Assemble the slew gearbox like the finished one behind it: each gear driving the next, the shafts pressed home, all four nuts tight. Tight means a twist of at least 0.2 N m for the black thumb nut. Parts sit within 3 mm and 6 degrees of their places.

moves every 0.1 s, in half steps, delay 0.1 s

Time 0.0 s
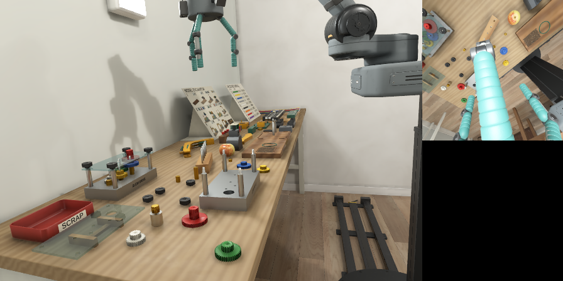C511 R498487456500600500534500594128e556408454

hold
B500503500
B500511500
B500521500
B500532500
B500542500
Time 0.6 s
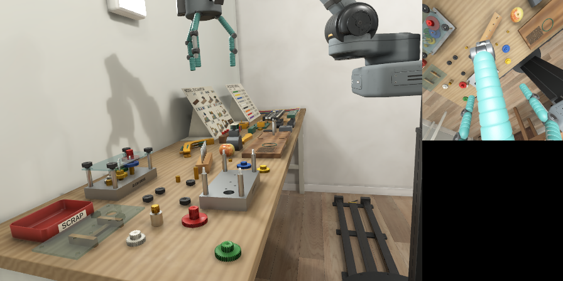C511 R496487451500600500534500594128e555408450

B500550500
B501556500
B501560500
B500564500
B500566499
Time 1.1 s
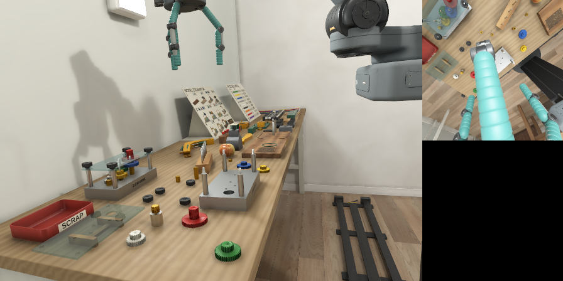C511 R485487422500600500534500594128e545408423

B500565499
B500563500
B500560500
B500554500
B500547500
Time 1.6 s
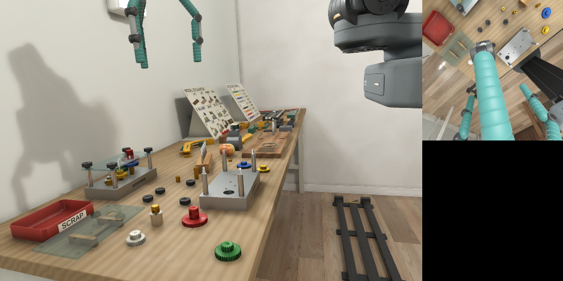C511 R473487389500600500534500594128e532408390

B501539500
B501530500
B499520500
B499509500
hold
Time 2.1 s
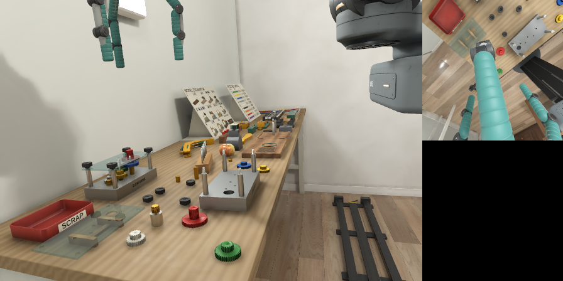C511 R467487373500600501534500594128e526408371

hold
hold
hold
hold
R500506500e500506500
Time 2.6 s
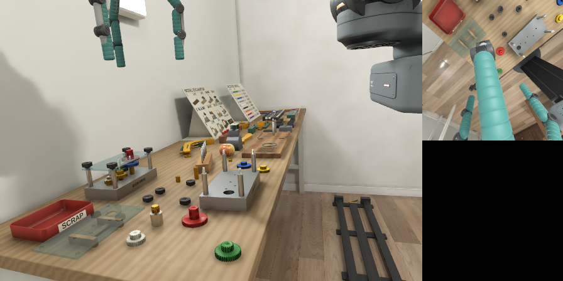C511 R467487373500600500534500594128e526408371

R499520502e500520500
R499538502e500534500
R500548500e500540500
R500548500e500542500
R500544500e500542500
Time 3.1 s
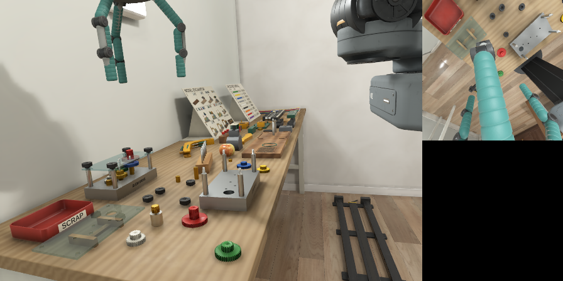C511 R467496373500600500534500594128e525414371

R500540500e500540500
R500528500e502538501
Re502524501
hold
hold
